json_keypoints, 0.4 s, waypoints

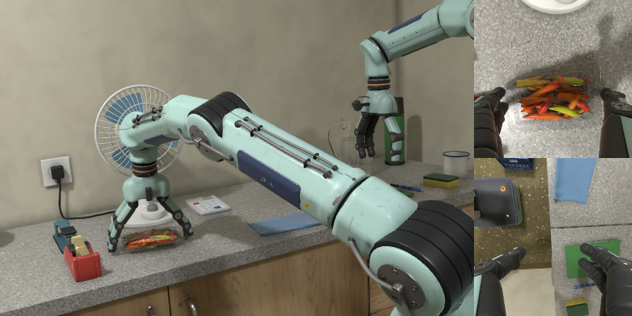R 664 -251 170, 0 0 -100, 99 -11 0, 99, tips 0 -61 177, 15 60 178, -15 60 178. L 818 371 27, 19 -4 -98, -18 -98 0, 152, tips 0 98 174, 15 -96 174, -15 -97 175. Camera -394 722 457, 88 -44 -19, -46 -88 -7
{"right": {"points": [664.0, -250.9, 289.9, 605.3, -244.7, 169.7, 723.2, -258.2, 170.1], "thumb": [0.0, -61.4, 177.0], "index": [15.2, 59.7, 178.4], "middle": [-15.2, 60.1, 178.3]}, "left": {"points": [795.4, 374.9, 145.2, 803.0, 285.8, 27.7, 833.2, 455.5, 27.3], "thumb": [0.0, 97.6, 173.6], "index": [15.2, -96.2, 174.3], "middle": [-15.2, -96.6, 174.6]}}

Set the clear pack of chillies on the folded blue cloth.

{"right": {"points": [663.8, -250.9, 290.1, 604.9, -244.7, 169.9, 723.4, -258.3, 170.3], "thumb": [0.0, -61.7, 177.0], "index": [15.2, 60.1, 178.4], "middle": [-15.2, 60.0, 178.3]}, "left": {"points": [793.2, 363.8, 176.4, 801.1, 275.0, 58.7, 831.2, 444.4, 58.7], "thumb": [0.0, 88.2, 177.8], "index": [15.2, -90.9, 177.3], "middle": [-15.2, -88.0, 178.4]}}
